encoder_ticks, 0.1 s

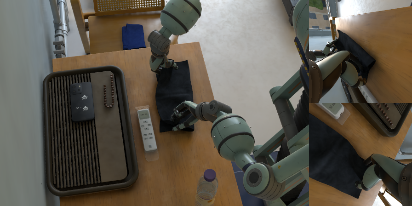R joints 55 50 -85 84 62 -78 43, 445 -353 29, -68 -14 -72, 74 -18 -65, 23, tips 15 28 124, 24 65 126, 6 66 125, -10 40 66. L joints 45 11 -93 90 3 -51 -18, 474 -106 29, 77 13 -62, 10 94 33, 26, tips 15 -27 124, 24 -68 126, 6 -67 125, -10 -40 66. Torso joints 483. Camera 691 818 1578, -8 -55 -83, -99 15 0
2676,2614,1079,3001,2754,1161,2534,23,15,28,124,24,65,126,6,66,125,-10,40,66,2556,2172,987,3067,2087,1467,1844,26,15,-27,124,24,-68,126,6,-67,125,-10,-40,66,483

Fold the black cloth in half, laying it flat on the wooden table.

2683,2602,1083,2977,2758,1158,2521,23,15,28,124,24,65,126,6,65,125,-10,40,66,2557,2181,987,3075,2089,1465,1842,26,15,-27,124,25,-68,127,6,-68,125,-10,-40,66,483
